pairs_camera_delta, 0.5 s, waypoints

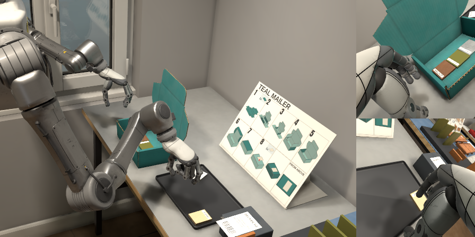R 18 193 1560, -7 86 50, 85 32 -43, 39, tips 13 12 128, 17 89 130, 7 47 80, -11 43 71. L -246 -61 1911, -4 94 34, -98 2 -18, 53, tips 13 -16 134, 25 -85 136, 6 -86 135, -11 -86 131. Base. Camera 1775, 8 -87 -50

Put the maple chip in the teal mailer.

R: position x=+57 y=+52 z=-64 rotation rx=-3.5 ry=+27.7 rz=+16.0 grip=+1 thumb thumb_x=+0 thumb_y=+0 thumb_z=+0 middle middle_x=+0 middle_y=+0 middle_z=+0 ring ring_x=+0 ring_y=+0 ring_z=+0 | L: position x=+0 y=+0 z=+0 grip=-1 thumb thumb_x=+0 thumb_y=-1 thumb_z=+0 index index_x=+0 index_y=+0 index_z=+0 middle middle_x=+0 middle_y=+1 middle_z=+0 ring ring_x=+0 ring_y=+0 ring_z=+0 | base forward=+0 left=+0 turn_left=+0.0
